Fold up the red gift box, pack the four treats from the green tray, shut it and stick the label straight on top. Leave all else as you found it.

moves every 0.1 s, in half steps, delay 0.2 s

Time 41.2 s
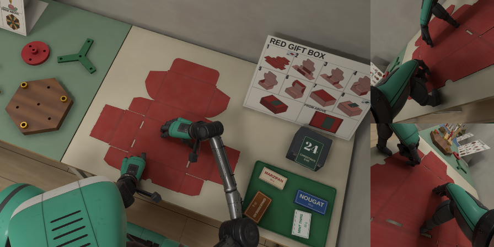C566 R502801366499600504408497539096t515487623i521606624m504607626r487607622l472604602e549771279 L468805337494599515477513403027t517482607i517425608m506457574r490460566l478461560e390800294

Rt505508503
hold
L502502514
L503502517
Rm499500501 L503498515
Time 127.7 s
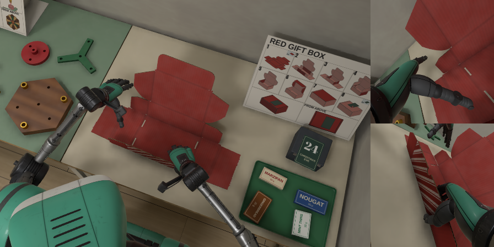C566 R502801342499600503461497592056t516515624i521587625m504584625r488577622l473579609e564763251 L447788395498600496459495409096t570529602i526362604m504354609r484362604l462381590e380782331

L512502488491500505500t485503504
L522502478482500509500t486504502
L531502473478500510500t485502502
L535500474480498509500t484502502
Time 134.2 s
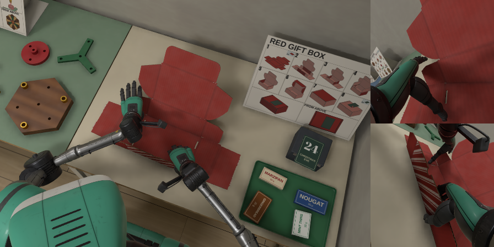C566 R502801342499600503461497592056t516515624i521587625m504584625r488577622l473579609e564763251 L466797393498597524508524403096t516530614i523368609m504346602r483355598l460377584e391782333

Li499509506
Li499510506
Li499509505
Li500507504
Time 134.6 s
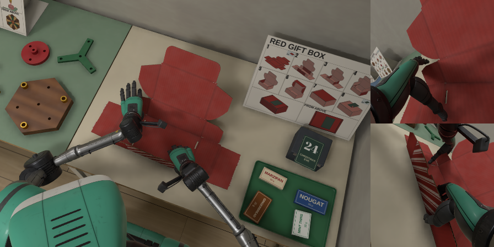C566 R502801342499600503461497592056t516515624i521587625m504584625r488577622l473579609e564763251 L466797393498597524508524403096t516530614i522379617m504346602r483355598l460377584e391782333

Li500506503
L502502500
L500500488504500501500i500505503
L498498475508500501500i500506503e487502496
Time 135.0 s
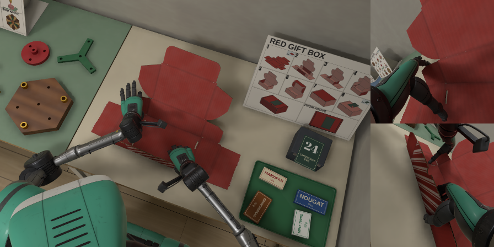C566 R502801342499600503461497592056t516515624i521587625m504584625r488577622l473579609e564763251 L466797393498597524508524403096t516530614i522386620m504346602r483355598l460377584e391782333

L496496467510500502500
L494498464510500502500i500506503
L496502463510500502500i501507503
L498504465510500502500
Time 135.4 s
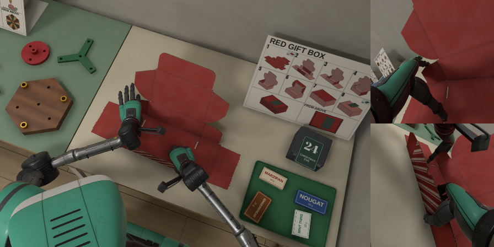C566 R502801342500600503461497592056t516515624i521587625m504584625r488577622l473579609e564763251 L464795387498595531508531405096t516530614i521387621m504346602r483355598l460377585e388783332

L497504469508500501500i502504502
L499504471506502503500i502500500
L501502482i502498499m501500500
Li501496498m503500499
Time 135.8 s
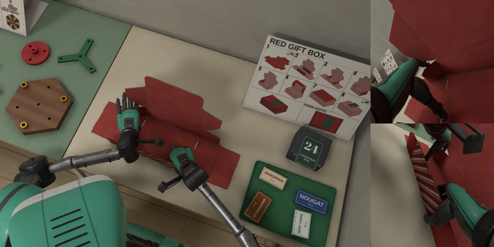C566 R502801342499600503461497592056t516515624i521587625m504584625r488577622l473579609e564763251 L463795381497593537509537407096t516530614i523389622m503347602r483355598l460377585e386785329

L504502499500500500500i499494497m504500499
Li498494497m505499498
Li497494497m505497497
Li497495497m503498498
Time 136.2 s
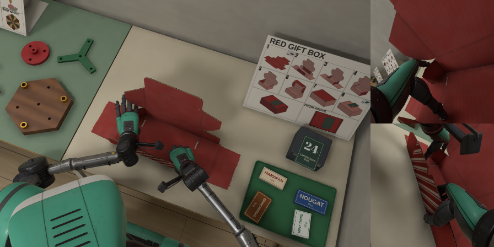C566 R502801342499600503461497592056t516515624i521587625m504584625r488577622l473579609e564763251 L463795380497593537509537407096t516530614i522385620m505348602r483355598l460377585e385785329

Li498499499m500499500
Li500506503m497500501
Li501508504m494501502
Lm497501501
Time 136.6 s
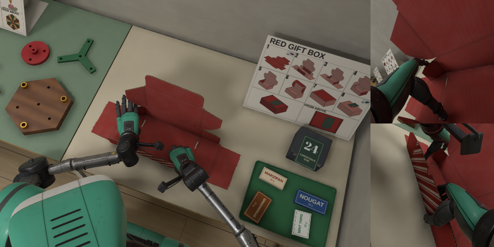C566 R502801342499600503461497592056t516515624i521587625m504584625r488577622l473579609e564763251 L463795380497593537508537408096t516530614i520383619m506345601r483355598l460377585e386785329

Lm499499499
Lm501498497
Lm501496495
L501504504502500502500m501498497
L499506506504500503500m500497497
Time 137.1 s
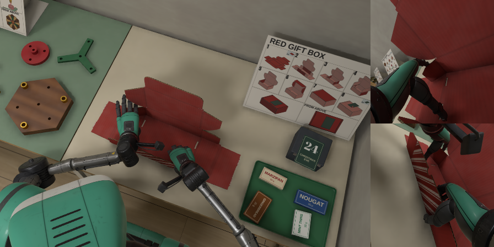C566 R502801342499600503461497592056t516515624i521587625m504584625r488577622l473579609e564763251 L463795380497593537508537408096t516530614i520385620m504346602r483355598l460377585e386785329

L499508508506500501500m500501500
L501512508508502501500m500502503
L501514506510500502500m500500499
L501514504508500501500m500497496
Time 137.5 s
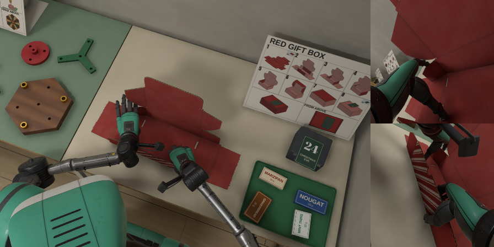C566 R502801342499600503461497592056t516515624i521587625m504584625r488577622l473579609e564763251 L463795381497591541508541409096t516530614i521386620m504345601r483355598l460377585e385785329

Lt501499501m500497496
L499516504504500503500t504500500i500502501m500497496
L499516504506500503500
Lt504499501
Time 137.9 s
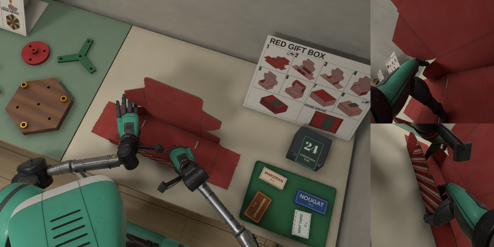C566 R502801342500600503461497592056t516515624i521587625m504584625r488577622l473579609e564763252 L463796381497590544508544411096t516531614i521386620m504345601r483355598l460377585e384785328

Lt504499501
hold
L501518504
L502518502506498501500
L502522502510498502500
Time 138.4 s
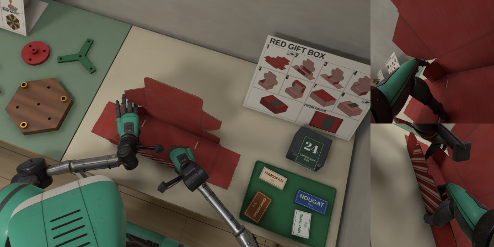C566 R502801342500600503461497592056t516515624i521587625m504584625r488577622l473579609e564763252 L463796381497589545507545411096t517532613i521386620m504345600r483355598l460377585e384785328

Rt500494500i500498500m500501500r500509500l500509500 L502524500511500504500
L502528502
R503536492 L502530502t501498502l502500500
Lt503499501m500498497
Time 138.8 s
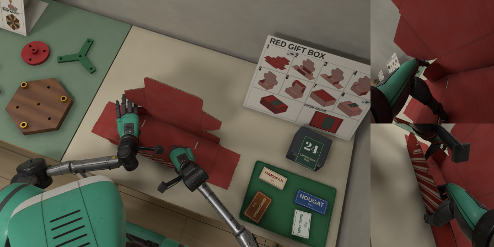C566 R502801342500600503461497592056t515516624i521588625m503585624r488584622l472586609e564763252 L463795381497588547507547412096t516531613i520387621m504344600r483355598l460377585e384785328

L500530502508498503500t504499501
Lm501496494
Lm500498497
Lm500499498
hold
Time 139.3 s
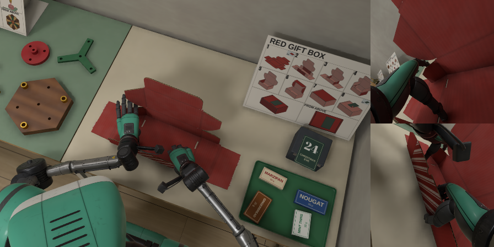C566 R502801342500600503461497592056t515516623i521588625m503585624r488586622l472588609e564763252 L463796381497589546508546411096t516531614i520386621m504343598r483355598l461377585e384785328

Lt502499501i501493496
Lt504500501
Lt504500500i501493496
Li500498499
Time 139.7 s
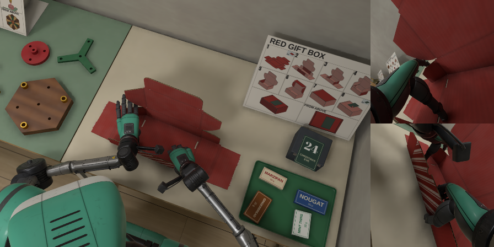C566 R502801342500600503461497592056t515516623i521588625m503585624r488586622l472588609e564763252 L463796381497589546508546411096t516530614i521381618m504346602r483355598l461377585e384785328

Li500502501
Li499506504
Lt504501500i499508504
Li498507504
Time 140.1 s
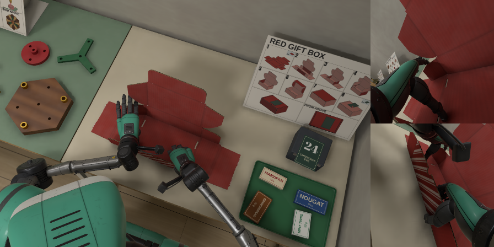C566 R502801342499600503461497592056t515516623i521588625m503585624r488586622l472588609e564763252 L463796381497589546508546411096t516530614i521379617m504346602r483355598l461377585e384785328

Li498510505
Li499509504
Li501506503
Li503499499
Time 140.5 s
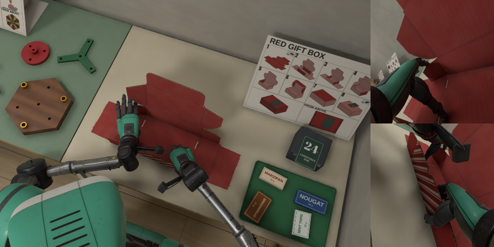C566 R502801342500600503461497592056t515516623i521588625m503585624r488586622l472588609e564763252 L463795381497588547508547412096t516531613i519384619m504346602r483355598l461377585e384785328

hold
L501532506t501499502i501496498
L499532506504500503500t504499501i500496498
L499534506t504499501i499497499
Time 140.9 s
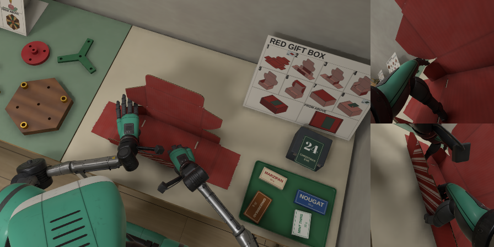C566 R502801342500600503461497592056t515516623i521588625m503585624r488586622l472588609e564763252 L463796381497589546508546412096t515531613i522382618m504346602r483355598l461377585e384785328

L499532508i499501501
L499530506t504500500i498505502
Li498508504
L499530504508498503500i499504502
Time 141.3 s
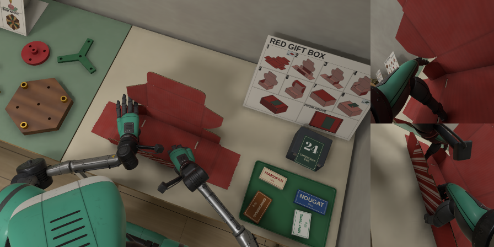C566 R502801342499600503461497592056t515516623i521588625m503585624r488586622l472588609e564763251 L463796381498590544507544411096t516531613i521379617m504346602r483355598l461377585e384785328

L499530504t504500501i501498499
Li503494497
R505530495t500492501i500498501m501501501r500501500l500501500
R503518494t500488501i500502501m501505501r500505500l500502500 Lt501497502i501498499
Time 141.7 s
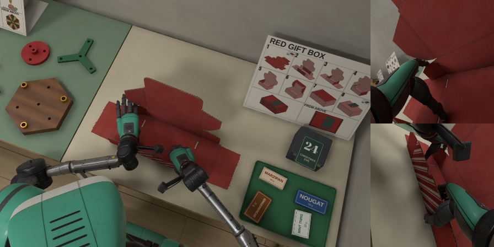C566 R502801342500600503461497592057t515515623i521588625m503585624r488586622l472588609e564763252 L463796381498589545508545411096t516532613i521379617m504346602r483355598l461377585e384785328

R503506494t500485501i500506501m501509501r500509500l500506498 Lt502494504i500499499
R505492497t500487500i500506500m501509501r500509500 Lt502493504i499499499
R504474499i501505500m501508501l500505498 Lt504494504
R508454499l500502500 Lt506495503
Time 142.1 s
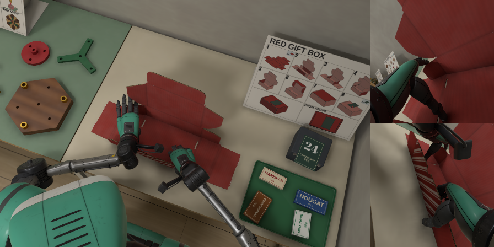C566 R502801340500600500461500592077t515501625i521594626m504593625r488594622l473593607e565763252 L464796381498590543508543410096t515531614i521377615m504346602r483355598l461377585e384785328

R514438498t500499500i500501500m500501500 Lt504497502
R523430496l500501500 L497530506
R535428498l500502499
R549434500 L497532504
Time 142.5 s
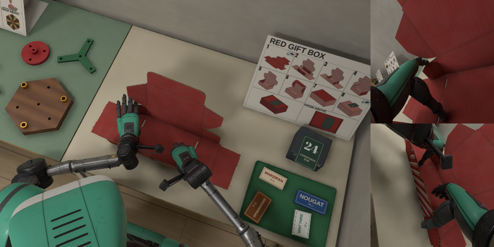C566 R505789339501600499461501592084t515498624i521596625m504596625r488596622l472595607e567758253 L463796381498590544508544410096t515531613i521377615m504346602r483355598l461377585e384785328

R568448506498498500500
R585464511500496498500
R600484511502492498500
R608502509506486503500l499502499
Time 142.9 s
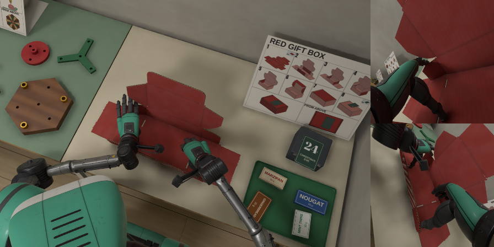C566 R518777340502600499460502592084t515498624i521596625m504596625r488596622l473595607e570750248 L463796381498590544508544410096t515531613i521377615m504346602r483355598l461377585e384785328

R611518505509482506500
R610530499515478509500
R610536497516476511500
R612538497518476511500
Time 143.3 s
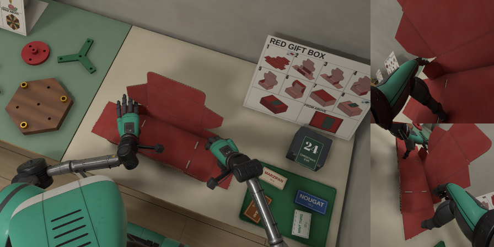C566 R539779340498600506449494586084t515498624i521596625m504596625r488596622l473594607e572741236 L464796381498590544508544410096t515531613i521377615m504346602r483355598l461377585e384785328

R587532499517482509500
R545518500510490504500
hold
R499502504
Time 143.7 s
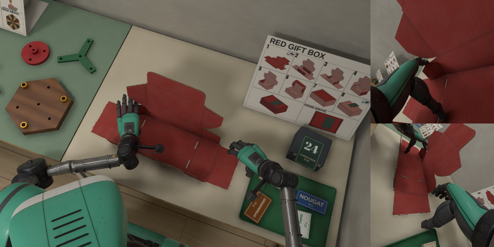C566 R556784339490598516440481578084t515498624i521596625m504596625r488596622l473594607e572738232 L464796381497590544508544410096t514531613i521376615m504346602r483355598l461377585e384785328

hold
Rt505503501i500503499
Rt530519500i502514496m500509500r500504499
Rt553547488i503527489m500526497r499515497l497509496
